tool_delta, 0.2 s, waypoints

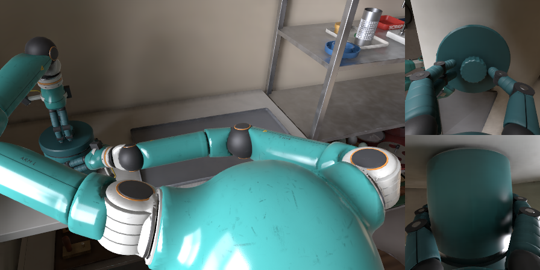R -370 646 740, -84 35 41, -44 0 -90, 126, tips 0 -81 142, 12 73 147, -12 74 146. L -383 554 748, 0 100 1, -38 -1 93, 58, tips 0 38 145, 12 -37 147, -12 -37 147. Base. Camera 1534, 1 60 80, 100 -2 0

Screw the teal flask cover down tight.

R500499501500500500496t500516506i500483505m500481506 L500500500500500446501t500499500i500499500m500499500 B500500500
